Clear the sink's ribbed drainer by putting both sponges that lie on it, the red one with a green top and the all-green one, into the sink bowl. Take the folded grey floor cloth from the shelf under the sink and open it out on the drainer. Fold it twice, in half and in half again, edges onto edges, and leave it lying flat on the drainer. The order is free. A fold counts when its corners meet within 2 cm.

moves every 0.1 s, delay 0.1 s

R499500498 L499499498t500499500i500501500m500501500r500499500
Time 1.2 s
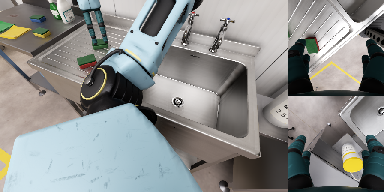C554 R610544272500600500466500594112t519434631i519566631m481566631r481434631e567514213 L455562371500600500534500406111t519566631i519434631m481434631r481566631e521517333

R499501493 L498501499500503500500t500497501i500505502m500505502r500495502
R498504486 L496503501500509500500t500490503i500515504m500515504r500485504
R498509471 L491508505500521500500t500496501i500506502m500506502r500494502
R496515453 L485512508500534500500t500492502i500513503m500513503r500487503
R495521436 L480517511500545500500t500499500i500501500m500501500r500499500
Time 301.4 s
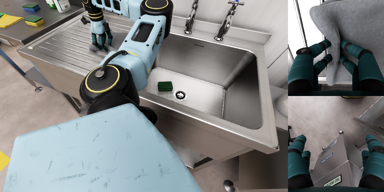C553 R606567205500600500466500594112t519434631i519566631m481566631r481434631e568517138 L449595400500600501540499592008t518511631i519486632m481486632r481511632e508543351

Lt500487494
L499499499i500521490
L499494500502500499500m500523489r500480490
L500487501504500498500
L500473503509500496500
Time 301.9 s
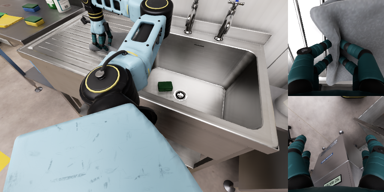C553 R606567205500600500466500594112t519434631i519566631m481566631r481434631e568517138 L449594400501600501540499592006t518510630i519487631m481488632r481510631e508542351

L501460505512500494500
L502449508516500493500
L504445513517500492500
L506445519518500491500
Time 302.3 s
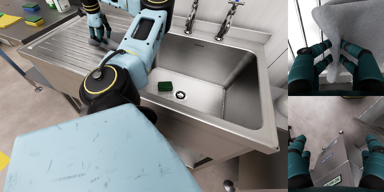C554 R606568204500600500466500594112t519434631i519566631m481566631r481434631e569517137 L449583401506599514539485591005t518510630i519488631m481489632r481511632e508536349

L508446524518500491500
L509448528518500491500r500479489
L510450531518500492500
L511452534519500492500
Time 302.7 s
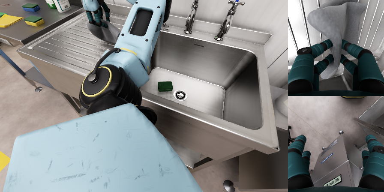C553 R606569207500600500466500594112t519434631i519566631m481566631r481434631e569518140 L452567412515594532536465586005t518510631i519488631m481490632r481512632e504529351

L512454536518500492500
L513457538517500492500
L514461540515500493500i500519491
L514466542514500493500
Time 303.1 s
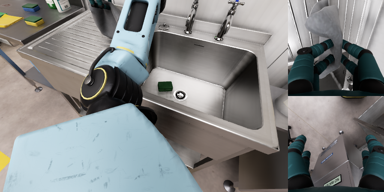C553 R606569207500600500466500594112t519434631i519566631m481566631r481434631e569518140 L456553424522585548533447578005t518510631i519489630m481490631r481512632e500524350

L515470543513500494500
L515472542513500494500
L514475540512499495500
L512479533510499496500
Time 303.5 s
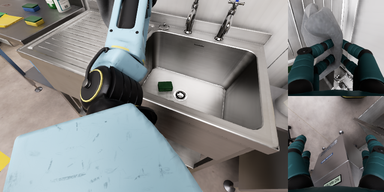C553 R606569207500600500466500594112t519434631i519566631m481566631r481434631e569518140 L461544438527577558529436571005t518511631i519489630m481491631r481512632e493522351

L508485524508500497500
L505490514
L502495506503500498500
hold
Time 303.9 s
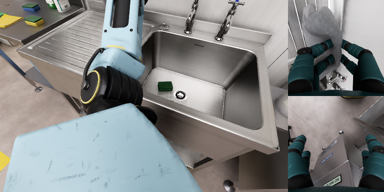C554 R606568204500600500466500594112t519434631i519566631m481566631r481434631e569517137 L464539442530572563528430566005t518511631i519489630m481491631r481513632e490521348

hold
hold
L500499499501500500500
hold
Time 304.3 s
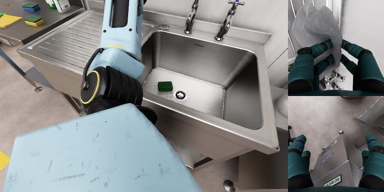C553 R606569207500600500466500594112t519434631i519566631m481566631r481434631e569518140 L464539446530571564527430566005t518511631i519489630m481491631r481513632e490522351

hold
L499498498
hold
hold
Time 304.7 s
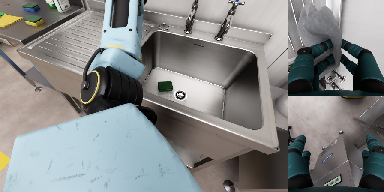C554 R606568204500600500466500594112t519434631i519566631m481566631r481434631e569517137 L464539443530571564527430566005t518511631i519489630m481491631r481513632e490521348

hold
hold
hold
hold
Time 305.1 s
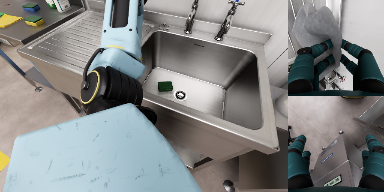C553 R606569207500600500466500594112t519434631i519566631m481566631r481434631e569518140 L464539446530571564527430566005t518511631i519489630m481491631r481513632e490522351

hold
hold
hold
hold
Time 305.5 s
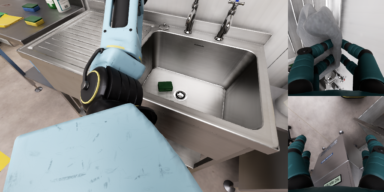C553 R606569207500600500466500594112t519434631i519566631m481566631r481434631e569518140 L464539446530571564527430566005t518511631i519489630m481491631r481513632e490522351

hold
hold
hold
hold
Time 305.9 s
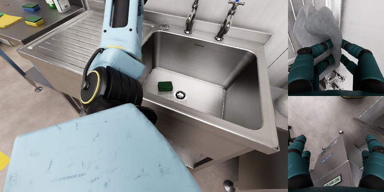C553 R606569207500600500466500594112t519434631i519566631m481566631r481434631e569518140 L464539446530571564527430566005t518511631i519489630m481491631r481513632e490522351

hold
hold
hold
hold
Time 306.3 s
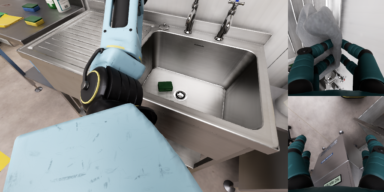C553 R606569207500600500466500594112t519434631i519566631m481566631r481434631e569518140 L464539446530571564527430566005t518511631i519489630m481491631r481513632e490522351

hold
hold
hold
hold
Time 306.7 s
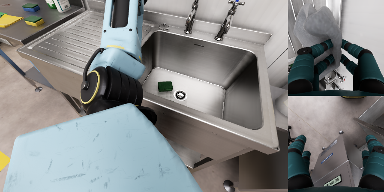C553 R606569207500600500466500594112t519434631i519566631m481566631r481434631e569518140 L464539446530571564527430566005t518511631i519489630m481491631r481513632e490522351

L499499498
L498502497499500500500
L496506494497500501500
L492514489493500503500
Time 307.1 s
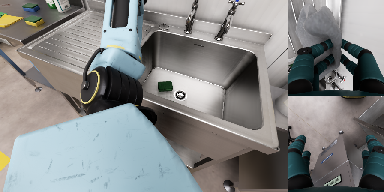C553 R606569207500600500466500594112t519434631i519566631m481566631r481434631e569518140 L464540446530571563527430566005t518511631i519489630m481491631r481513632e490522351

L488522484490500505500
L485528480488500506500
L484531477486500507500
L483531474484500508500
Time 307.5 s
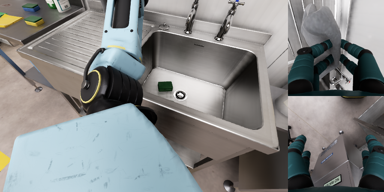C553 R606569207500600500466500594112t519434631i519566631m481566631r481434631e569518140 L461547442526579556530438573005t518511631i519489630m481491631r481512632e491524352

L483531471482500509500e503515506
L483531468480500509500
L483531466479500510500
L483531465478500510500
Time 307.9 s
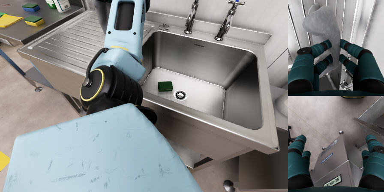C553 R606569207500600500466500594112t519434631i519566631m481566631r481434631e569518140 L455557433518590540535456583005t518510631i519489630m481490631r481512632e492529354

L483531464478500510500
L485530466480500509500
L486529467484500507500
L488528469487500506500
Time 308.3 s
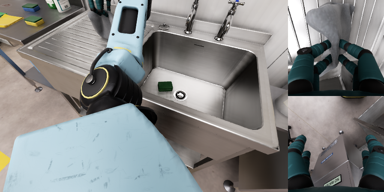C553 R606569207500600500466500594112t519434631i519566631m481566631r481434631e569518140 L450568422508598519538479590005t518510630i519488631m481489632r481511631e494534355

L489528470489500505500
L490528472489500505500
L491527473490500504500
L493521478492500503500
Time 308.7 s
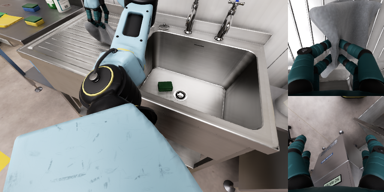C553 R606569207500600500466500594112t519434631i519566631m481566631r481434631e569518140 L447577413503600508539492592005t518509630i519488631m481489632r481511631e498538356

L495515484494500502500
L496508490
L498504495498500501500
hold
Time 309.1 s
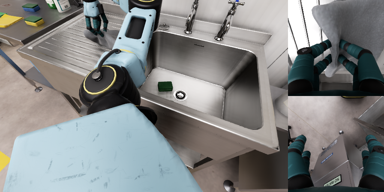C553 R606569207500600500466500594112t519434631i519566631m481566631r481434631e569518140 L445582408501600501539498592005t518509630i519488631m481489632r481510631e499540356

hold
hold
L499501496
L498505493
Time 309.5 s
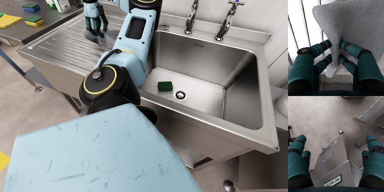C553 R606569207500600500466500594112t519434631i519566631m481566631r481434631e569518140 L445582408500600501539499592005t518509630i519488631m481489632r481510631e500540356

L496511488499500500500
L494517484
L493521482
L493523481
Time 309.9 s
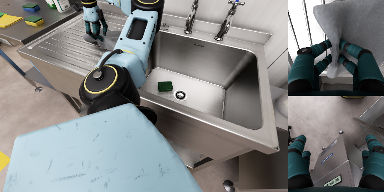C553 R606569207500600500466500594112t519434631i519566631m481566631r481434631e569518140 L444587404500600500539500592005t518509630i519488631m481489632r481510631e502542355

L494522483
L496520486
L497515489
L498510492
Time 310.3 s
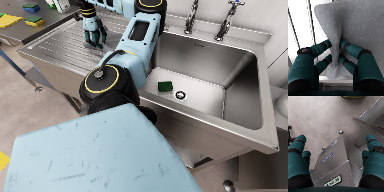C553 R606569207500600500466500594112t519434631i519566631m481566631r481434631e569518140 L442594399500600500539500592005t518509630i519488631m481489632r481510631e504544355

L498506495
L499502497499500501500e502506500
hold
hold
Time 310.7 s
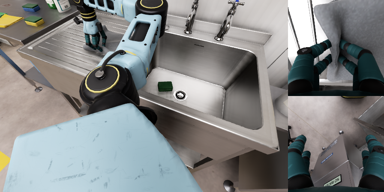C553 R606569207500600500466500594112t519434631i519566631m481566631r481434631e569518140 L442595398500600500539500592005t518509630i519488631m481489632r481510631e504545355

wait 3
L499499498t500489495
L498499497t500492497i500515494m500517492r500485494
L498498496t500501500i500504498m500504497r500497498
L498497495t500508501i500495500m500494499r500507500
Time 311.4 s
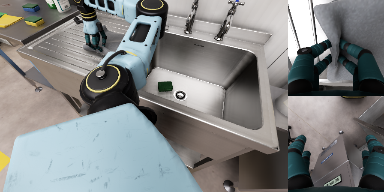C553 R606569207500600500466500594112t519434631i519566631m481566631r481434631e569518140 L442595398499600499539501592006t518509630i519487631m481488632r481511631e504545355

L498496495
L498494495t500513500i500489500m500488499r500513500
L498489495m500491499
L498476496t500505500i500495500m500494500r500506500
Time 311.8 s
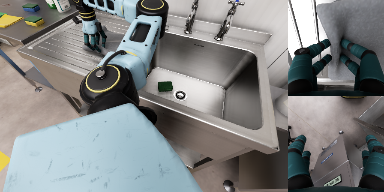C553 R606569207500600500466500594112t519434631i519566631m481566631r481434631e569518140 L441594397499600499539501592025t518521631i519480631m481480631r481520631e505545355

L500464499501500501500m500499500r500501500
L506458508504501506500t500499500
L513460519507502514500t500503500i500497500m500497500r500503500
L524468533511503523500
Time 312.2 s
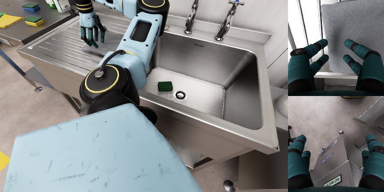C553 R606569207500600500466500594112t519434631i519566631m481566631r481434631e569518140 L442584398496600501539500592031t518524631i519476631m481477631r481524631e507542354

L531475544515503531500
L536480551517503535500
L538483554518503537500t500502500i500497500m500497500r500503500
L537485553518503536500t500502500r500502500
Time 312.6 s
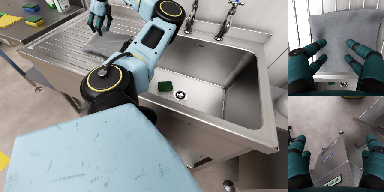C553 R606569208500600500466500594112t519434631i519566631m481566631r481434631e569518140 L450576412465592516542500591037t518527631i519474631m481473631r481527631e519550349

L535487550517504534500
L528490541514504528500
L520493530511503520500
L512496517507502512500
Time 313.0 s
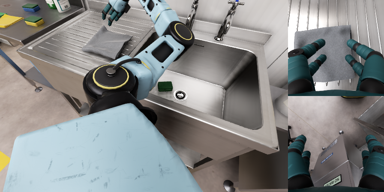C553 R607567207500600500465500594112t519434631i519566631m481566631r481434631e571516140 L461569427437571531545501590041t518529631i519471631m481471631r481529631e524559345

hold
hold
hold
hold
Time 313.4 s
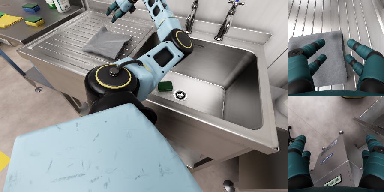C553 R607567207500600500465500594112t519434631i519566631m481566631r481434631e571516140 L463568430432565535546500589041t518529631i519471631m481471631r481529631e525561344

L500499498503496498500
L501499496507491495500
L504500492515482490500
L506500489521474485500e501502499
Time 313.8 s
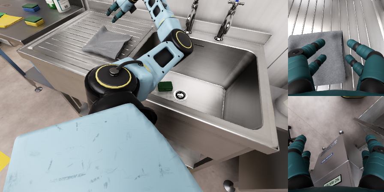C553 R607567207500600500465500594112t519434631i519566631m481566631r481434631e571516140 L463569429432565534538493592041t518529631i519471631m481471631r481529631e525561344

L508500487527467481500
L509500486530463479500
L510501486531461478500
L510502487532460477500
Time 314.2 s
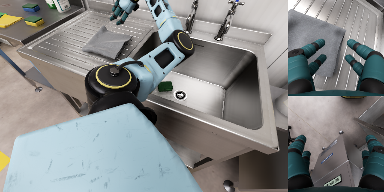C553 R607567207500600500465500594112t519434631i519566631m481566631r481434631e571516140 L466569425435570530498460591041t518529631i519471631m481471631r481529631e526561343

L511503489532460478500
L511504491533460480500
L512505493533459481500
L512506496534459483500
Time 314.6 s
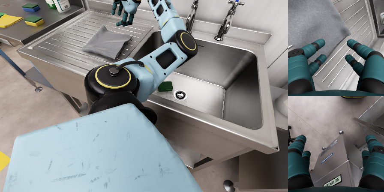C553 R605567204500600500466500594112t519434631i519566631m481566631r481434631e568517137 L470571421439574529453437562041t518529631i519471631m481471631r481529631e527561339

L512508498534458483500
L513509500534458484500
L514511501534458484500
L514513502534459484500
